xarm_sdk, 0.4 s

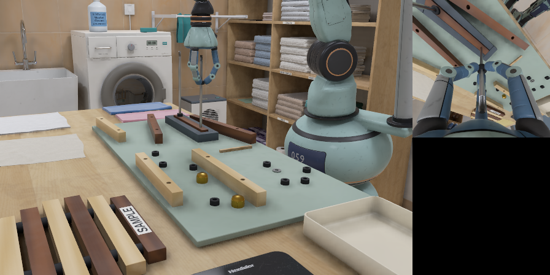R 327 -186 189, 0 0 -100, 0 100 0, 13, tips 0 -14 146, 14 8 146, -12 7 146. Base. Camera 1039 795 363, -58 -77 -28, -80 60 1
arm.set_servo_cartesian([326.8, -186.3, 189.2, -180.0, -0.2, 179.9])
arm.set_gripper_position(80)
arm.move_thumb(0.0, -13.7, 145.7)
arm.move_index(14.1, 7.6, 146.2)
arm.move_middle(-12.3, 7.4, 145.5)
base.move(0.0, 0.0, 0.0)

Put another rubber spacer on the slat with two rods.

arm.set_servo_cartesian([327.2, -186.6, 182.3, -179.8, -0.1, 179.9])
arm.set_gripper_position(101)
arm.move_thumb(0.0, -16.1, 146.1)
arm.move_index(16.2, 9.2, 146.3)
arm.move_middle(-14.5, 8.9, 145.7)
